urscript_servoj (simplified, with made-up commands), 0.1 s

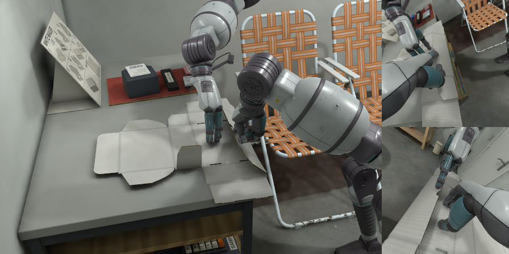R joints 92 41 -87 97 91 -48 -33, 679 -36 823, 0 0 -100, 16 99 0, 49, tips 21 24 154, 30 93 155, 6 93 154. L joints 52 29 -26 109 57 -102 -38, 618 154 853, -5 27 -96, -17 95 27, 0, tips 36 -102 107, 40 -182 113, 8 -50 80. Torso joints 469. Base. Camera 956 1006 1470, -17 -85 -50, -97 23 -6
right: servoj([1.5977, 0.7179, -1.5138, 1.6952, 1.5846, -0.8322, -0.5724])
right: rq_move(150)
right: set_thumb([0.021, 0.024, 0.154])
right: set_index([0.030, 0.093, 0.155])
right: set_middle([0.006, 0.093, 0.154])
left: servoj([0.9153, 0.4996, -0.4574, 1.8946, 0.9947, -1.7849, -0.6688])
left: rq_move(255)
left: set_thumb([0.036, -0.102, 0.107])
left: set_index([0.040, -0.182, 0.113])
left: set_middle([0.008, -0.050, 0.080])
set_torso([0.469])
set_base([0.000, 0.000, 0.0000])

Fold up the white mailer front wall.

right: servoj([1.5873, 0.7131, -1.5189, 1.6845, 1.5811, -0.8247, -0.5814])
right: rq_move(137)
right: set_thumb([0.022, 0.022, 0.154])
right: set_index([0.030, 0.099, 0.156])
right: set_middle([0.006, 0.094, 0.154])
left: servoj([0.9194, 0.4988, -0.4599, 1.8872, 0.9831, -1.7844, -0.6617])
left: set_thumb([0.037, -0.101, 0.107])
left: set_index([0.025, -0.171, 0.126])
set_base([0.000, 0.000, 0.0006])
